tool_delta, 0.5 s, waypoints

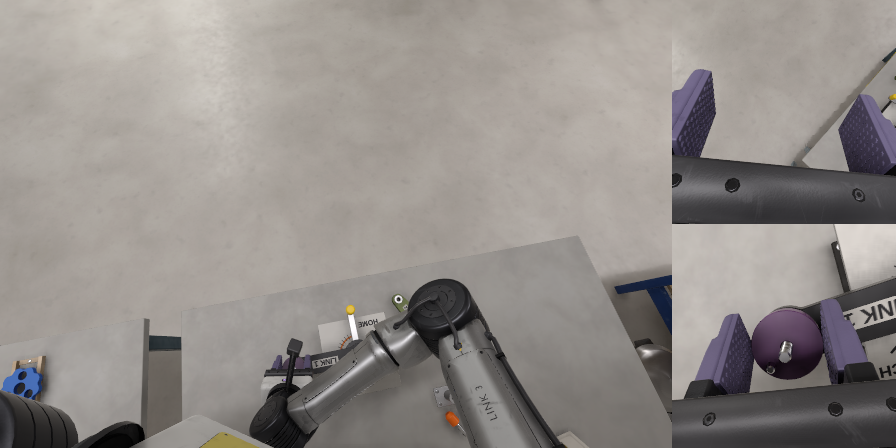R -93 745 -43, -1 87 50, 100 0 1, 51. L -381 111 214, 44 62 65, 70 21 -68, 94. Base. Head 20 69. Camera 898, 0 93 36, 100 0 0

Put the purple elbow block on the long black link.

R496500506500500500514 L500500500 B500500500
